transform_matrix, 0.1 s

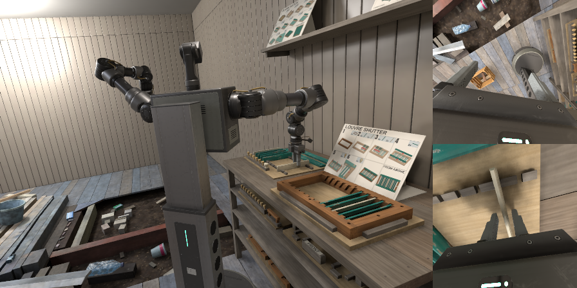R 531 -391 42, 0 1 -100, -79 -61 0, 30. L 336 493 397, 0 0 -100, 0 -100 0, 110. Base. Camera -955 -550 560, 88 41 -24, 39 -91 -11
right matrix: 0.612 -0.791 0.000 0.531 -0.791 -0.612 0.006 -0.391 -0.005 -0.004 -1.000 0.042; gripper: 0.030
left matrix: 1.000 0.000 -0.001 0.336 0.000 -1.000 0.000 0.493 -0.001 0.000 -1.000 0.397; gripper: 0.110
base: 0.000 0.000 0.000

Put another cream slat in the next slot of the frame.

right matrix: 0.612 -0.791 0.001 0.531 -0.791 -0.612 0.006 -0.391 -0.004 -0.005 -1.000 0.043; gripper: 0.000
left matrix: 1.000 0.001 -0.001 0.336 0.001 -1.000 0.000 0.493 -0.001 0.000 -1.000 0.397
